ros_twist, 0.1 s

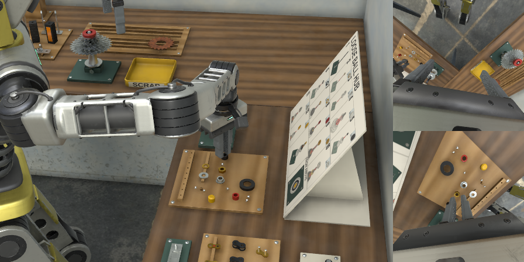R 479 -174 78, 0 0 -100, -95 -32 0, 13. L 319 121 324, 0 0 -100, 0 100 0, 110. Base. Camera 1 -1300 1046, 28 75 -60, 93 -36 -3

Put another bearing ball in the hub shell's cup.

right_twist: {linear: {x: -0.039, y: -0.123, z: -0.123}, angular: {x: 0.00, y: 0.00, z: 0.03}}
right_gripper: {position: 0.013}
left_twist: {linear: {x: 0.000, y: 0.000, z: 0.000}, angular: {x: 0.00, y: 0.00, z: 0.00}}
left_gripper: {position: 0.110}
cmd_vel: {linear: {x: 0.000, y: 0.000}, angular: {z: 0.00}}
